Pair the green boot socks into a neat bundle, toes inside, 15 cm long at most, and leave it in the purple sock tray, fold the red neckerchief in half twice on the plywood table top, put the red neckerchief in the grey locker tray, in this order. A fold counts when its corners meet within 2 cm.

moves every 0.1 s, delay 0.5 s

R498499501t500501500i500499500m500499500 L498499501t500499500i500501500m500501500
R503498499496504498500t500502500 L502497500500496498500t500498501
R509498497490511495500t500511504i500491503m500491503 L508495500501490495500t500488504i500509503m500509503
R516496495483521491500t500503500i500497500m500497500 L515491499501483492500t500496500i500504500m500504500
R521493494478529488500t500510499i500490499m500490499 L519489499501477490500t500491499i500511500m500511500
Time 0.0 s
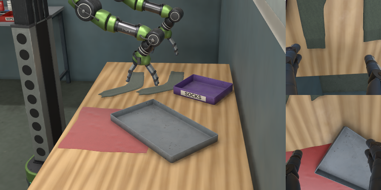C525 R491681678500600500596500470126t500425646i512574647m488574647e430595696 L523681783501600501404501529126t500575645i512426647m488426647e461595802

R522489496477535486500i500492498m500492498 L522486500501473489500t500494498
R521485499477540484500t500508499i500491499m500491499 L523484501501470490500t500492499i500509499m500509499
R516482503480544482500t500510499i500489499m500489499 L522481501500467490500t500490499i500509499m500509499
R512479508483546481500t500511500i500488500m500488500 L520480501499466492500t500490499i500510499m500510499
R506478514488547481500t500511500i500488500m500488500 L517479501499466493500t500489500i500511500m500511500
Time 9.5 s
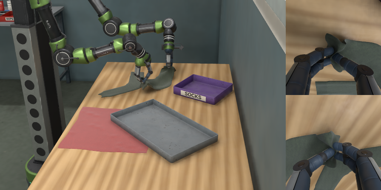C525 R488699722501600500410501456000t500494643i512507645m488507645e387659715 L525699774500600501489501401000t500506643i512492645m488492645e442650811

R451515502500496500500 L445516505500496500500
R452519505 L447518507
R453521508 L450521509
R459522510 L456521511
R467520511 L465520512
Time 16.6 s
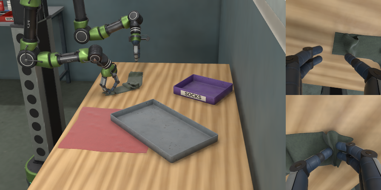C525 R446713722499600500414500449002t500492642i512511644m488511644e345659716 L482692795500600500498500400045t500532646i512470647m488470647e399662821

R499494500
R499491500i500496499m500496499
R502486501t500505498
R504482503i500495499
R504485503m500496499
R502491502
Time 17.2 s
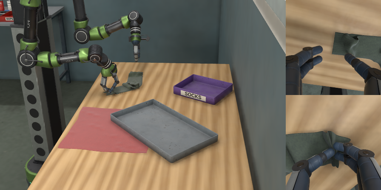C525 R446713722500600500414500449000t500494642i512509644m488508644e345659716 L482692795500600500498500400045t500532646i512470647m488470647e400662821

Rt500506498i500495498m500495499
hold
hold
Ri500494498m500495498
hold
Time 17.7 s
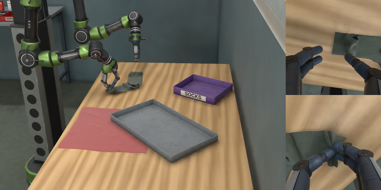C525 R447707723500600500414500449000t500494642i512508645m488508644e346659716 L482692795500600500498500400045t500532646i512470647m488470647e399662821

R502495502500499500500
R505487505500498500500
R513479510500496500500t500507498m500494498
R524475515500495500500
R533477521500494500500t500507497
R539482526500493500500i500493497
R541491528500493500500t500507496m500493497
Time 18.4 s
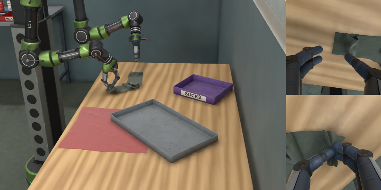C525 R448706723499600500414500448000t500494642i512508645m488508645e347660716 L482692795500600500498500400045t500532646i512470647m488470647e399662821

R542500530500494500500
R540509529500494500500
R537516528500494499500
R531521524501494499500
R523522519501495499500
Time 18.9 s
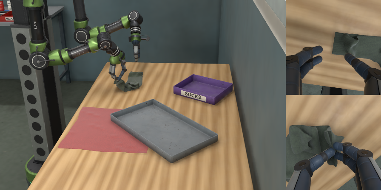C525 R459698731499600500419499442000t500495643i512508645m488508645e359661715 L482692795500600501498501400045t500532646i512470647m488470647e399662821

R516518514t500506498i500494498m500495498
R510511510t500499500i500500499m500500499
R508505507t500489502i500508501m500509501
R507502505t500480502i500517501m500517501
R505493503t500480502i500517501m500517501 Lt500498500i500501500m500501500
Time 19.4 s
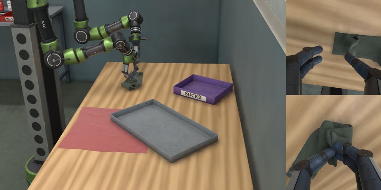C525 R475703743499600500424499435000t500495643i512508645m488507645e377661717 L482692795500600500498500400045t500532646i512470647m488470647e399662821

R503480500t500488501i500511501m500511501 Lt500494499i500505499m500505499
R499464495500501500500t500496500i500504500 Lt500498500i500502500m500502500
R495451487500505500500m500501500 Lt500494498i500505499m500505499
R490446476500509500500 L498500498t500501500i500499500m500500501
R485447464500513500500 L498500496
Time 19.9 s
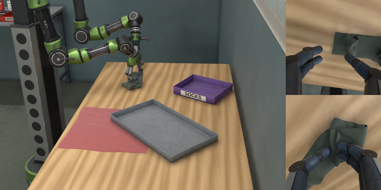C525 R480707747499600500425500434020t500481645i512518646m488518646e382660719 L482692795500600500498500400045t500532646i512470647m488470647e399662821

R480455454499515500500 L497501493i500498501
R476464445499516500500 L497502490m500499500
R474473441499515501500 L496503485
R473480438500514501500 L496505479
R475487441500512501500 L496505476
